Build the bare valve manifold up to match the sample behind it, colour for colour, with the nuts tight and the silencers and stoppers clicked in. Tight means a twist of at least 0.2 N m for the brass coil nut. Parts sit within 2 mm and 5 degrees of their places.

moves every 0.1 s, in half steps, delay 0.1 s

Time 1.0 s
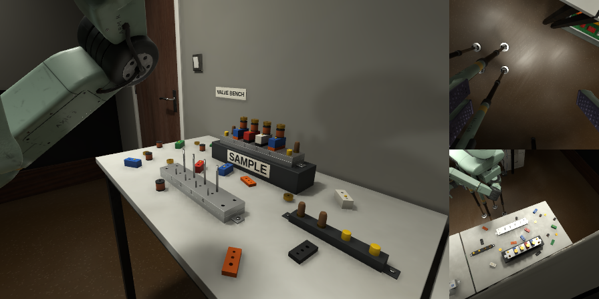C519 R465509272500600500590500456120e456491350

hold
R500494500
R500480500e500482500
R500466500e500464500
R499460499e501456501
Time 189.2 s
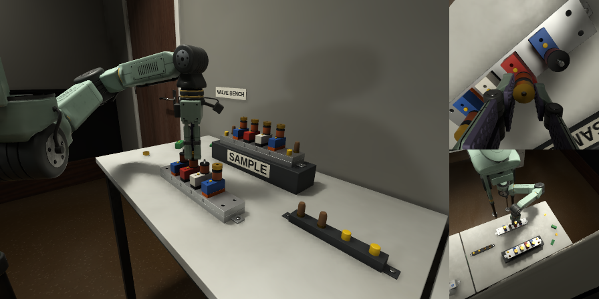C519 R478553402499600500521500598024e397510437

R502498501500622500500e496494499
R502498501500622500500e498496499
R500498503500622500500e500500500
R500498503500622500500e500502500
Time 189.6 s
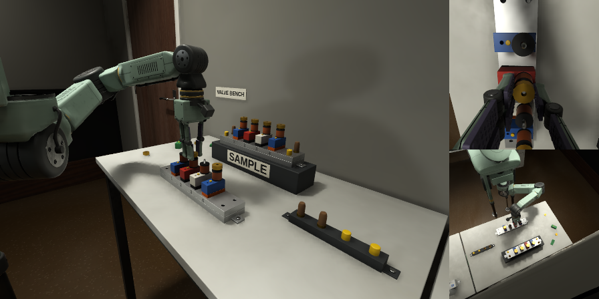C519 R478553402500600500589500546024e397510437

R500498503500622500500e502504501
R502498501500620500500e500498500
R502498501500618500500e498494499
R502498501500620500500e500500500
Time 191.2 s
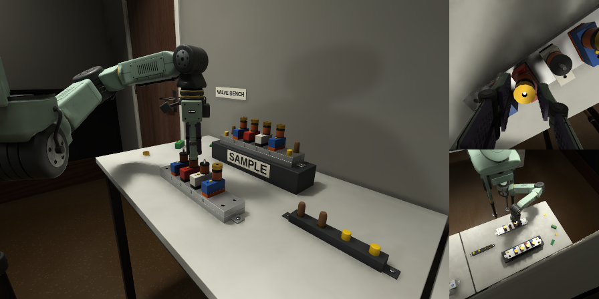C519 R478553402500600500529500404033e395505435

R499500502500378500500e489472488
R500500500500378500500e499502502
R500500500500380500500e500506503
R500500500500378500500e499502502
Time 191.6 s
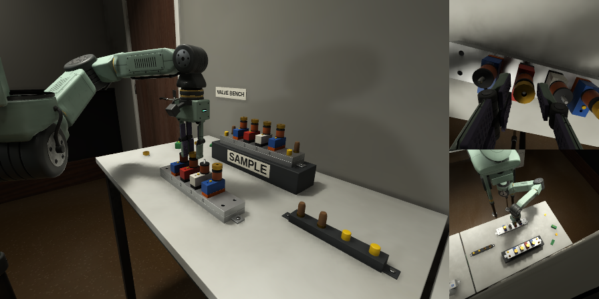C519 R478553402500600500593500462033e394502433

R500500500500380500500e500506503
R500500500500378500500e497500500
R500500500500378500500e497494497
R500500500500378500500e499502502
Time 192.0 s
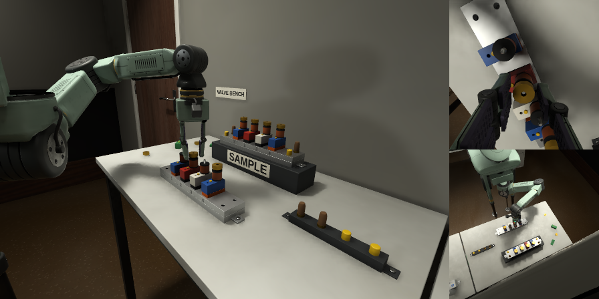C519 R478553402499600500588500548033e394501433

R500500500500380500500e500508503
R502500501500378500500e500500500
R500500500500378500500e498498499
R500500500500378500500e501498498
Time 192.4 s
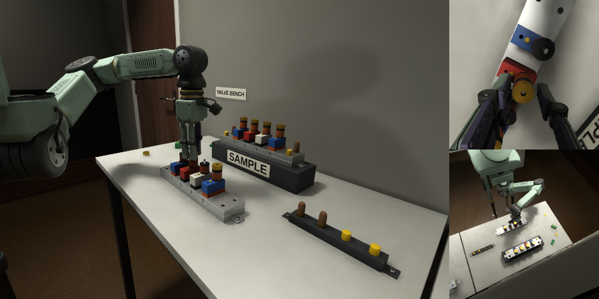C519 R478553402500600500519500598033e394502433

R500500500500380500500e500500500
R500500500500380500500e503506503
R500500500500382500500e500496497
R500500500500380500500e500494497
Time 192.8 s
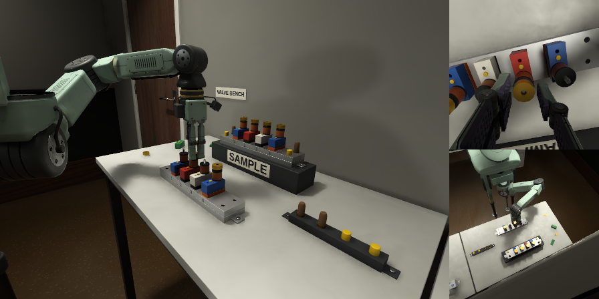C519 R478553402500600499437500577033e394502433

R500498500502380501500e502502501
R500500500500378500500e504504501
R500502500500380500500e500502500
R498500499500378500500e500498500
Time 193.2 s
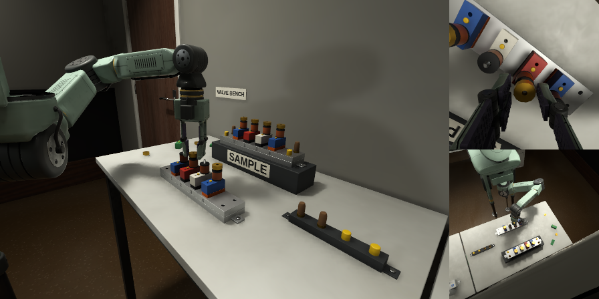C519 R478553402500600500400500501033e394502433

R498500499500380500500e497488495
R498500499500388500480
R497500500500426500500
Re497494497
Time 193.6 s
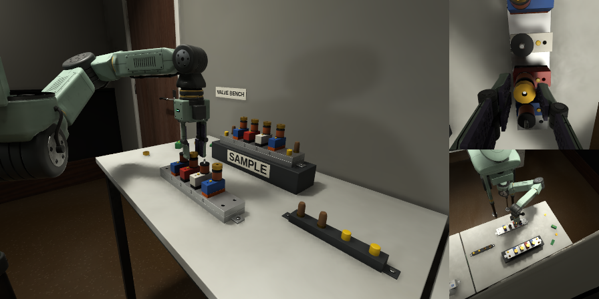C519 R478553402500600500432500427032e392497431

hold
hold
R502500501500500500500
hold
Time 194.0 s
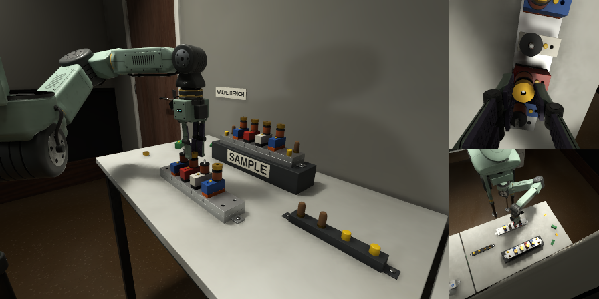C519 R478553402500600500435500424024e392498431

hold
hold
hold
R503500500500550500500
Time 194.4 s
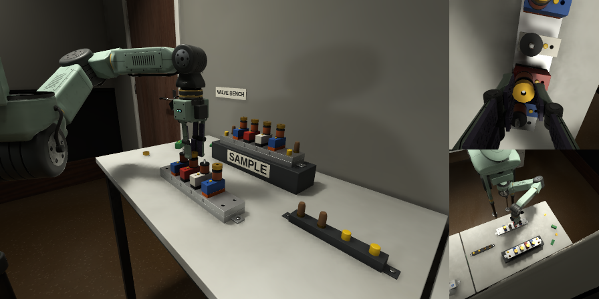C519 R478553402500600500435500424024e392498431

R503500500500598500500
R503500500500622500500
R503500500497622500500e524566525
R503500500497622500500e514540514
